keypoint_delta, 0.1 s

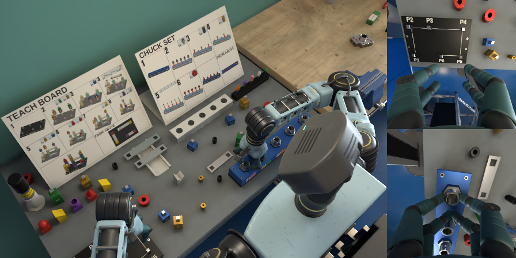R 192 1046 603, -1 100 0, -74 0 67, 19, tips 18 -17 130, 19 18 130, -19 5 130, -19 -5 130. L -162 929 294, 0 100 0, 75 0 66, 44, tips 19 30 131, 19 -30 131, -19 -30 131, -19 30 131. Base. Camera 1119, 0 82 57, 100 0 0

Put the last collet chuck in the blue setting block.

R500500499489501510511501491t500510497i500482493m500483491r500517491 L500500500504499502498499496t500500500i500500500m500500500r500500500 B500500500
